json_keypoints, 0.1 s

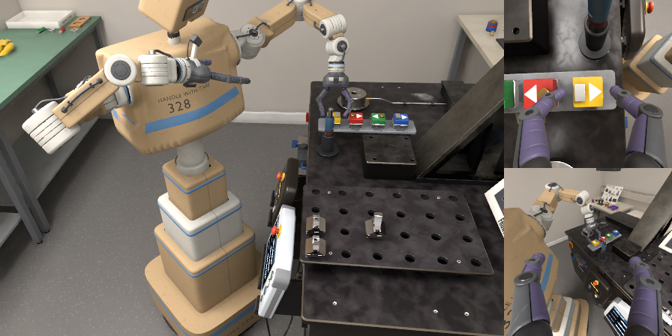R 289 -5 1323, -13 92 -37, 99 12 -6, 126, tips 0 -74 146, 0 74 147. L 277 467 994, 29 -30 -91, -73 -69 0, 65, tips 0 41 146, 0 -41 147. Base. Camera 1170 -603 1827, -63 47 -62, 63 77 -5
{"right": {"points": [304.2, -115.3, 1367.4, 216.2, -13.2, 1328.0, 361.0, 3.7, 1319.0], "thumb": [0.0, -74.4, 146.1], "index": [0.0, 73.6, 146.7]}, "left": {"points": [242.3, 502.9, 1102.8, 246.2, 437.3, 993.7, 308.2, 496.1, 994.0], "thumb": [0.0, 41.5, 146.0], "index": [0.0, -40.5, 146.8]}, "base": [0.0, 0.0, 0.000]}

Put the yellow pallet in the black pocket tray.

{"right": {"points": [304.4, -115.6, 1367.3, 216.4, -13.4, 1327.9, 361.2, 3.5, 1319.0]}, "left": {"points": [241.9, 503.1, 1095.3, 246.1, 437.6, 986.1, 308.0, 496.4, 986.6], "thumb": [0.0, 41.3, 146.5]}, "base": [0.0, 0.1, 0.000]}
